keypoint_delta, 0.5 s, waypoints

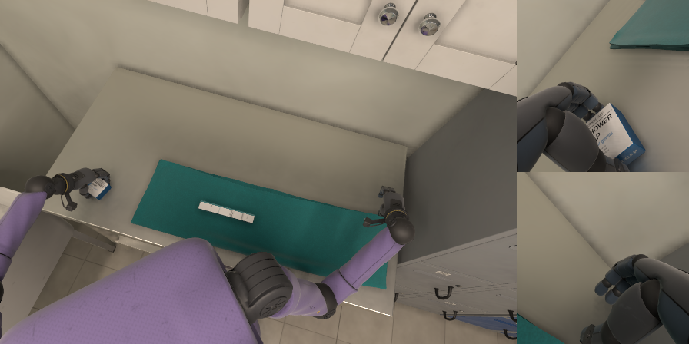R 475 942 329, 17 97 17, 25 -22 94, 40, tips 17 12 106, 26 68 106, 7 68 106. L -484 1011 392, 0 100 1, -54 0 -84, 58, tips 17 -4 106, 26 -78 106, 7 -78 106. Camera 1034, 6 91 42, 100 -7 0

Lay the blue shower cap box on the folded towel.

R500500500499501496501499504t500500500 L500500500510499515489499484t501484500i500513499m500509500
